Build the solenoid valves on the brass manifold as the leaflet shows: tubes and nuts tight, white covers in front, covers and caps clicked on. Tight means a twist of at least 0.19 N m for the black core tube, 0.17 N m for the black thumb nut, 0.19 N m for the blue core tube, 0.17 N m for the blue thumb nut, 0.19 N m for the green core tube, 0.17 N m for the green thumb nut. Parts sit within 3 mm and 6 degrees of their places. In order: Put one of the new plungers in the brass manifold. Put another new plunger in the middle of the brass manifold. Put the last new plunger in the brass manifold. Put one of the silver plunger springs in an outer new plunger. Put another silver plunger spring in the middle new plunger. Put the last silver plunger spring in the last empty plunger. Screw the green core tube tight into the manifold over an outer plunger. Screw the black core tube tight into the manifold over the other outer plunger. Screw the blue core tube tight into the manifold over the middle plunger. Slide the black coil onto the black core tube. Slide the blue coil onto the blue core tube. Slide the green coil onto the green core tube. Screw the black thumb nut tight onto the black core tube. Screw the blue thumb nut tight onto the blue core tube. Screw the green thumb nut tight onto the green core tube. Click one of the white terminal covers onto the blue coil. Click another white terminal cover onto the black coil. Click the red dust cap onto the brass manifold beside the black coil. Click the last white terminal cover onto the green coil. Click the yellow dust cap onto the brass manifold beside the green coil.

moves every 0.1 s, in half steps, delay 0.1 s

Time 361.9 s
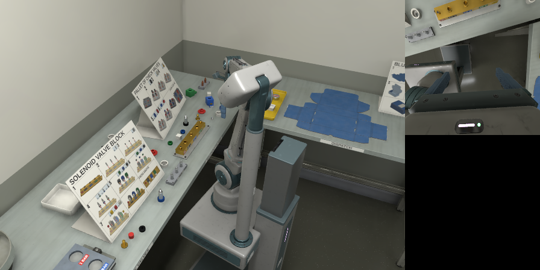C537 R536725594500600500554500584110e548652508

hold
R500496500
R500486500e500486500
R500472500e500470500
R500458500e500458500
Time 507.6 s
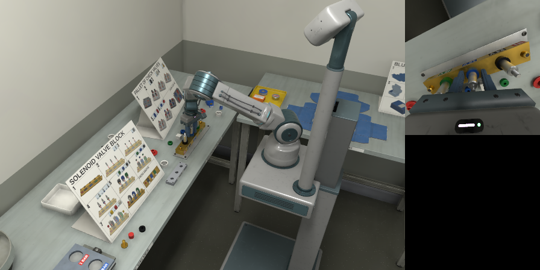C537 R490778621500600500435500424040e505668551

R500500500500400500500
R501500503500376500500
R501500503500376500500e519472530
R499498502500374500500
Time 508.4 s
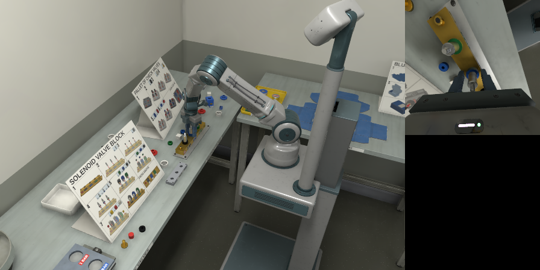C537 R490778621500600501576501435040e513658562

R502500501498374499500
R500498500498374499500e525482537
R500500500500374500500e523484536
R498500499500374500500e527484537
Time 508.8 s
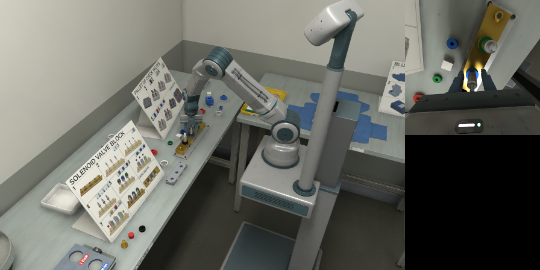C537 R490778621500600500598500518040e518653571

R500500500500374500500e528486540
R500498500500376500500e528488540
R502498501500376500500e528488540
R502500501498374499500e528492540
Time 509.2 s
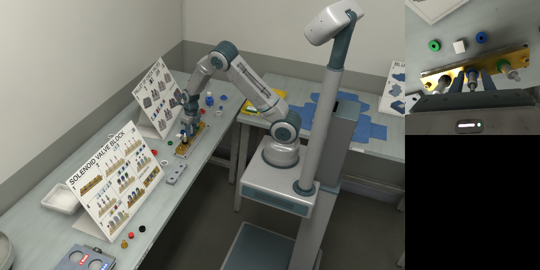C537 R490778621500600500548500588040e524650578

R500500500498374499500
R500500500500374500500
R500498500500374500500
R500500500500374500500
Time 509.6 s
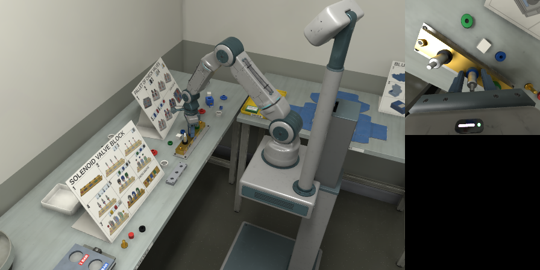C537 R490778621500600500461500592040e530649587

R500500500500376500500
R500500500499376502500
R500500500498376499500
R502500501500374500500
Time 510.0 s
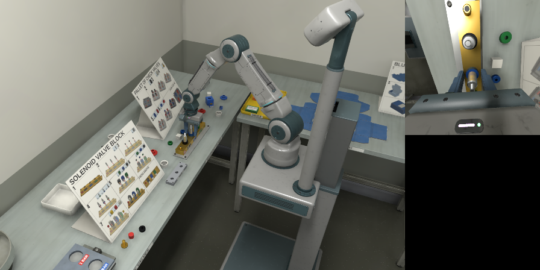C537 R490778621500600500404500527040e536649595

R500500500500374500500e526506535
R501500498500374500500e526508535
R500500500500380500500e525510537
R500500500499404502500e523510532
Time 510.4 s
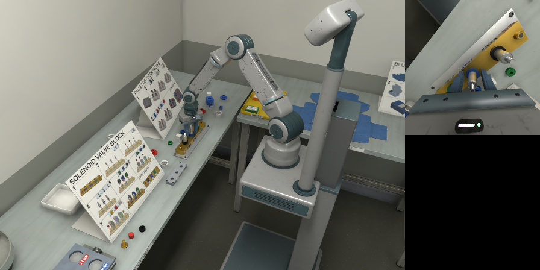C537 R490778621501600501419501442040e541650603

R500500500498434499477
R501500498498466499500
hold
hold
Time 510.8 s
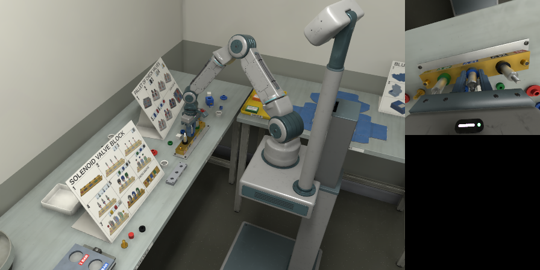C537 R490778621501600500449500414029e545652608

hold
hold
R500500500500550500500
R500500500500600500500
R500500500500626500500
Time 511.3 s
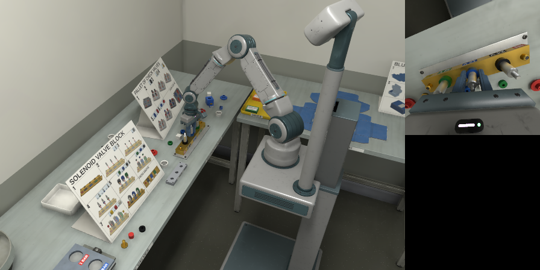C537 R490778621501600500431500427029e544651607

R500500500500626500500
R500500500500626500500
R499500502501626498500
R501500503501626498500e468494454
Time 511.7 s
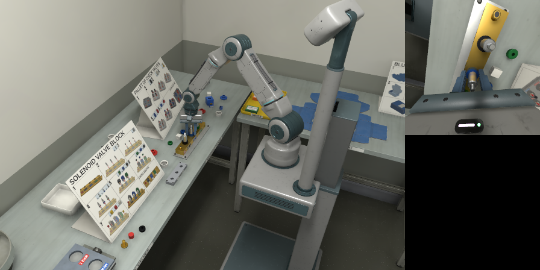C537 R490778621500600499400500508029e539649599

R502500501501626498500
R502500501501626498500
R502500501501624498500
R502500501501624498500
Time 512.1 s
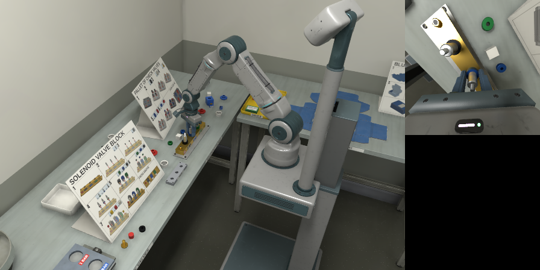C537 R490778621500600499444501583029e533648591

R502500501501626498500
R502500501501626498500
R502500501500626500500
R502500501500626500500
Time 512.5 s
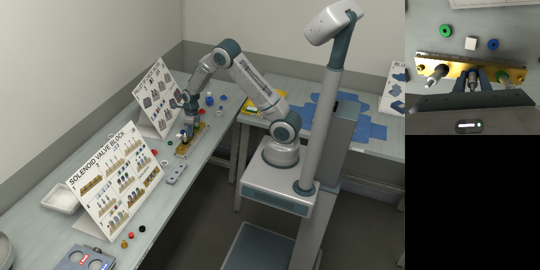C537 R490778621500600500530500595029e527649583

R502500501500626500500e468512454
R502500501500626500500
R502500501500626500500
R502500501498624499500
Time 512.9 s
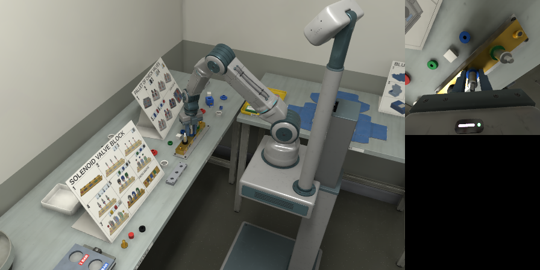C537 R490778621499600500593501536029e521651574

R502500501500624500500
R502500501500626500500
R502500501501626498500
R502500501501626498500e471530456
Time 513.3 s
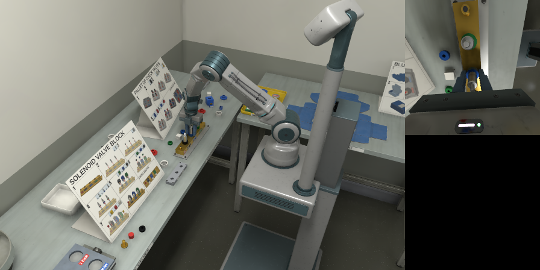C537 R490778621499600500587501450029e515655567

R500500500501626498500e471532456
R500500500500626500500e473534458
R500500500500626500500
R500500500501626498500
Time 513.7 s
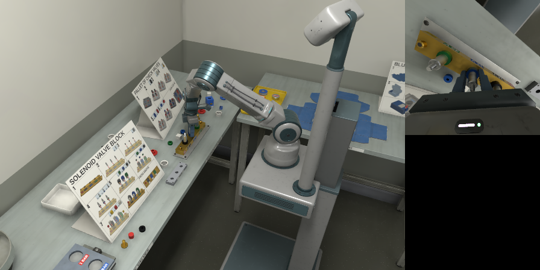C537 R490778621500600500515500401029e510661558

R499500502501620498500
R499500502500596500500
R499500502502568501500
R502500501500538500500
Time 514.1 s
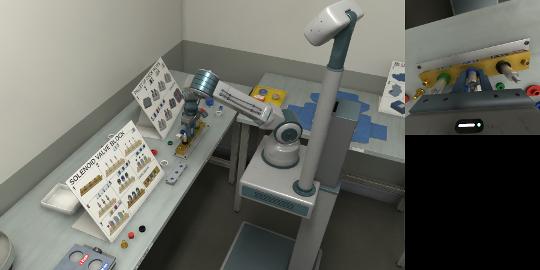C537 R489778621500600500444500417030e506667552

hold
hold
hold
R502500501500522500500
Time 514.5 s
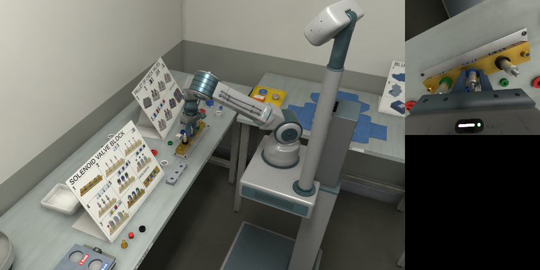C537 R490778621500600500435500424029e505668551

R502500501500544500500
R502500501500556500500e489520483
R500500500500552500500e491520484
R500500500501532498500
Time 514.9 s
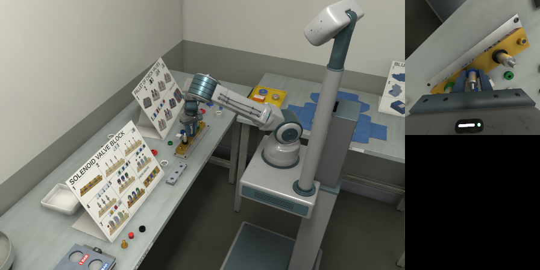C537 R490778621500600500416500445029e504670550

hold
R500500500500504500500
hold
R502500501500502500514
R502500501500502500513
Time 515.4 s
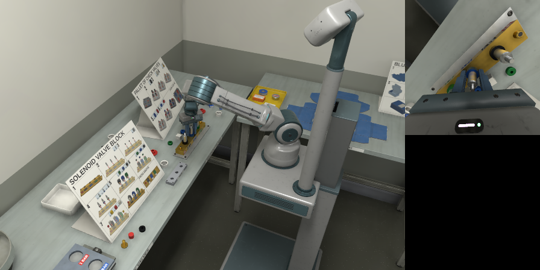C537 R490778621501600500412501453029e504671548

hold
hold
R498498499
R498488499
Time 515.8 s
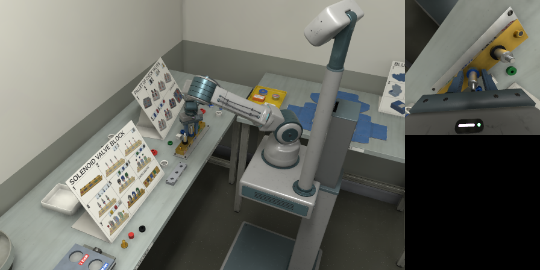C537 R490778621501600500411501454042e504671548

R498472499500498500500
R498450499500494500500
R499432497500486500500
R495418492500468500500
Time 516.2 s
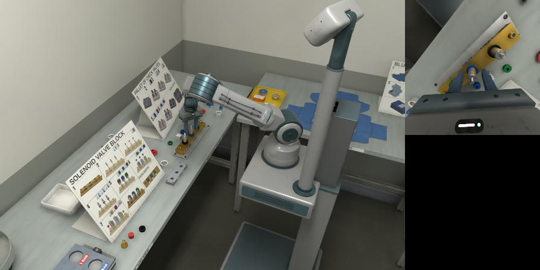C537 R489771621501600500413501451042e505668547

R486414484500444500500
R467420473500420500500
R447430464500402500512e531456484
R427446454498392499500
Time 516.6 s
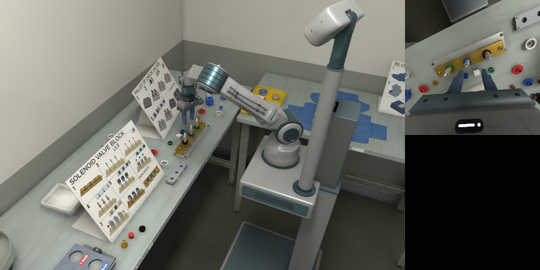C537 R485754617500600501442501418042e513657544

R412460449498390499500
R406470447500390500500
R405472446500390500500
R403474446500390500500
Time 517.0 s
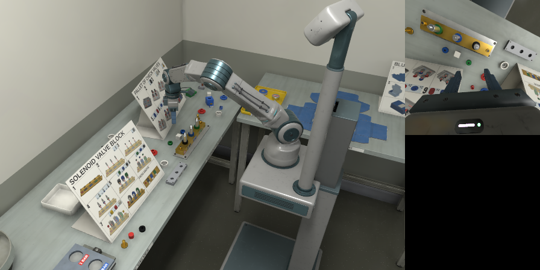C537 R467746606500600501517500401054e516652542

R401478449499392502500e486516510
R407486451499398502500
R418490451498408499500
R435492462500428500500
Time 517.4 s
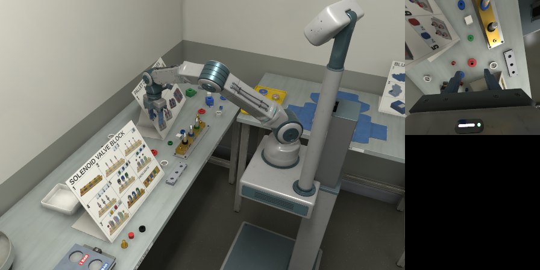C537 R448742596500600501580500440054e514655544

R458494476499450502500
R479496488499474502500
hold
hold
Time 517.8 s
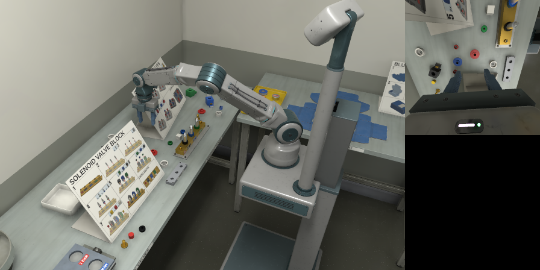C537 R440741591500600500594500467054e511658546

hold
R500500500
B501500500
B509500500
B523500500
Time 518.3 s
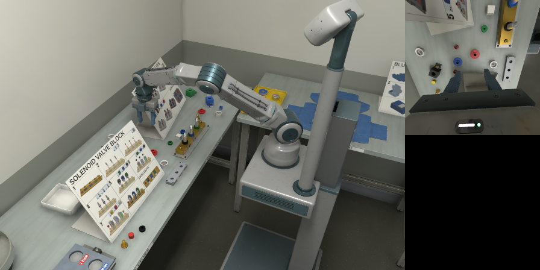C537 R440741591500600500594501467054e511658546

B539500500
B551500500
B556500500
B554500500
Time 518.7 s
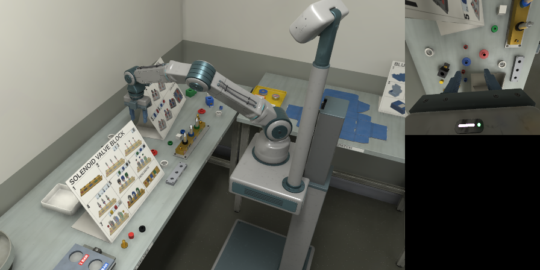C537 R427741597499600500594501467054e499658552

B546500500
B533500500
B516500500
hold
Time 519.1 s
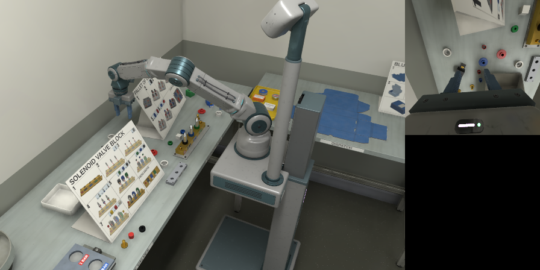C537 R409741605500600500594500467054e481658560

hold
hold
hold
hold
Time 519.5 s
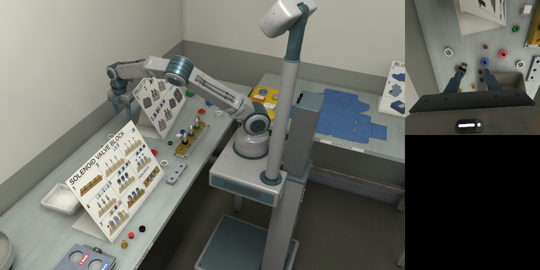C537 R409741605500600500594501467054e481658560

hold
R488518493500482500500
R470540483500460500500
R446570468500432500500
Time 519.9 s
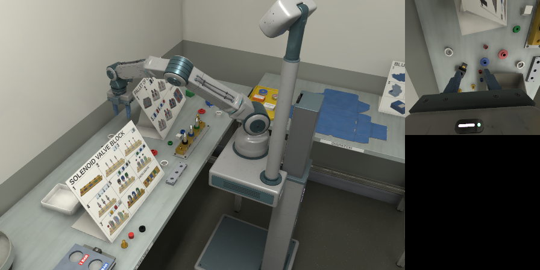C537 R408742605499600500596501470054e480659561

R429590455500412500500
R425604454500402500500
R430604460500406500500
R447582470499428502500
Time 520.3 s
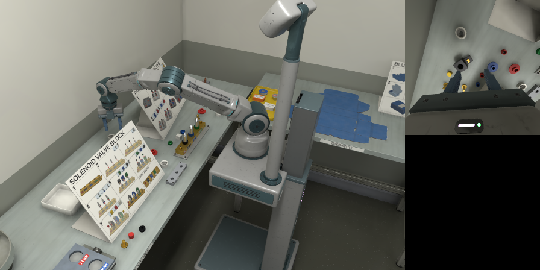C537 R396759597500600500596500526054e472673564

R465558479499452502500
R484528490499476502500
hold
hold
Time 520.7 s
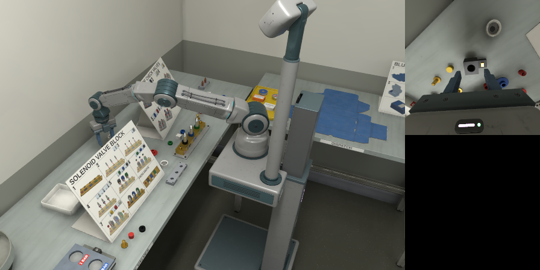C537 R388772593500600500579500561054e467686567

hold
R499516497500500500500
R497534497500498500500
R499546497
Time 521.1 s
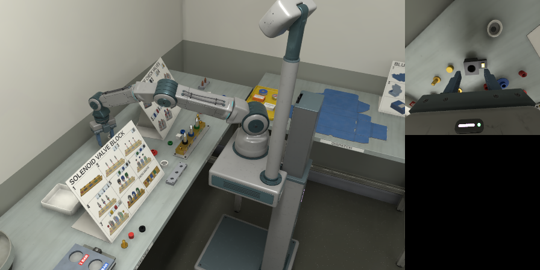C537 R388773593499600500579501561054e467687567

R498544499
R500530500
R499518502
R499506502
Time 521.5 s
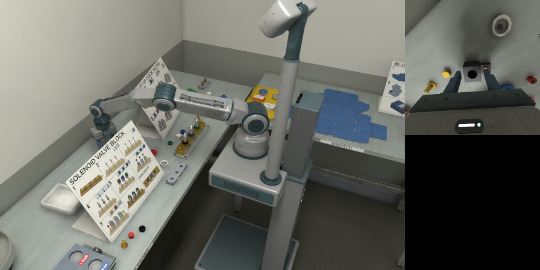C537 R387781592500600500579500562054e466692568

hold
hold
R500500500500500500474
hold
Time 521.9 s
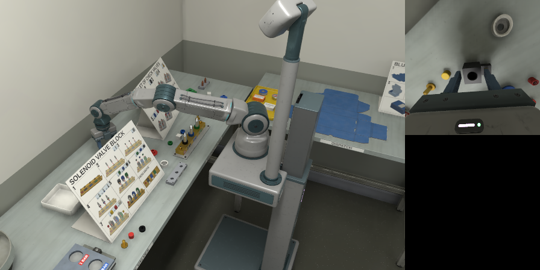C537 R387782592500600500579501562054e466692568

hold
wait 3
R500486500
R502468501
R508444503500502500500
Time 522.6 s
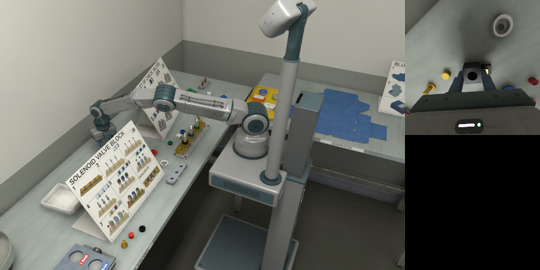C537 R387782592500600500579500562039e466692568

R519426505500508500500
R540416512500516500500e527416478
R562414523500524500500
R590414533500534500500
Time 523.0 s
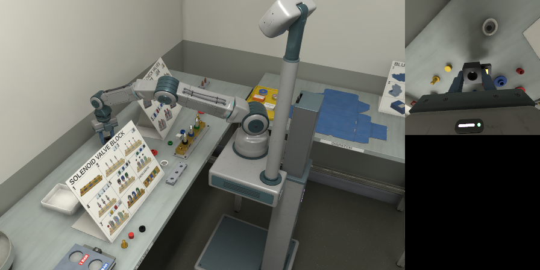C537 R391768594499600500582501557039e469680566

R610416538500540500500
R626426535501542498500
R632440529501544498500
R637458520501544498500
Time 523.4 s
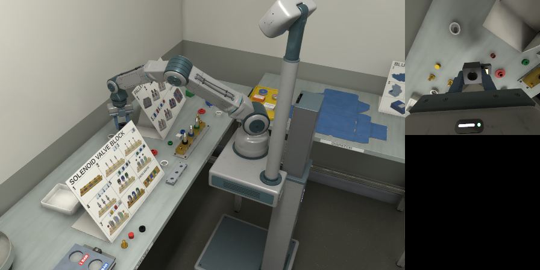C537 R412752600498600500594502534039e482656562

R643470511499544497500
R645484506499544497500
R645498506501544498500e576440485
R645516506501544498500e566452488
